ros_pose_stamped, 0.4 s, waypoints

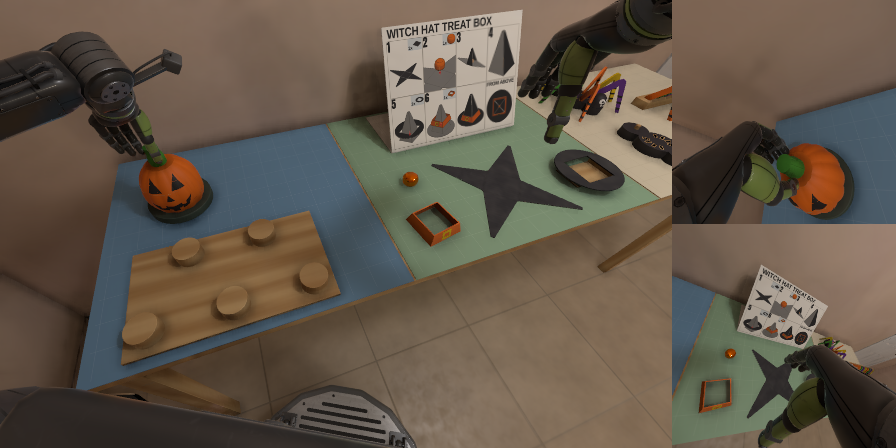R 511 -217 297, 0 0 -100, 100 0 0, 96, tips 15 -12 123, 21 106 124, 4 106 125, -13 107 122, -28 104 102. L 507 452 152, 1 -1 -100, -59 -81 0, 35, tips 15 -22 125, 21 -72 125, 4 -72 125, -13 -72 121, -27 -74 109. Base. Camera 96 12 513, 61 9 -79, 15 -99 0
right_pose: {position: {x: 0.5109, y: -0.2169, z: 0.2967}, orientation: {x: -0.707, y: -0.707, z: 0.001, w: 0.000}}
right_gripper: {position: 0.0960}
right_thumb: {thumb_x: 0.0150, thumb_y: -0.0120, thumb_z: 0.1231}
right_index: {index_x: 0.0211, index_y: 0.1056, index_z: 0.1242}
right_middle: {middle_x: 0.0040, middle_y: 0.1062, middle_z: 0.1253}
right_ring: {ring_x: -0.0125, ring_y: 0.1067, ring_z: 0.1216}
right_little: {little_x: -0.0281, little_y: 0.1044, little_z: 0.1022}
left_pose: {position: {x: 0.5070, y: 0.4523, z: 0.1517}, orientation: {x: 0.951, y: -0.308, z: 0.005, w: 0.002}}
left_gripper: {position: 0.0348}
left_thumb: {thumb_x: 0.0155, thumb_y: -0.0220, thumb_z: 0.1246}
left_index: {index_x: 0.0207, index_y: -0.0721, index_z: 0.1251}
left_middle: {middle_x: 0.0039, middle_y: -0.0716, middle_z: 0.1254}
left_ring: {ring_x: -0.0127, ring_y: -0.0722, ring_z: 0.1213}
left_little: {little_x: -0.0274, little_y: -0.0744, little_z: 0.1093}
base: {forward: 0.0000, left: 0.0000, turn_left: 0.000}

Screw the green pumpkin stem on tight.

right_pose: {position: {x: 0.5112, y: -0.2170, z: 0.2959}, orientation: {x: -0.707, y: -0.707, z: 0.001, w: 0.000}}
left_pose: {position: {x: 0.5069, y: 0.4504, z: 0.1510}, orientation: {x: 0.996, y: 0.090, z: 0.001, w: 0.000}}
left_gripper: {position: 0.0270}
left_thumb: {thumb_x: 0.0155, thumb_y: -0.0295, thumb_z: 0.1246}
left_index: {index_x: 0.0207, index_y: -0.0661, index_z: 0.1251}
left_middle: {middle_x: 0.0038, middle_y: -0.0641, middle_z: 0.1254}
left_ring: {ring_x: -0.0127, ring_y: -0.0657, ring_z: 0.1213}
left_little: {little_x: -0.0274, little_y: -0.0674, little_z: 0.1093}
base: {forward: 0.0000, left: 0.0001, turn_left: 0.000}
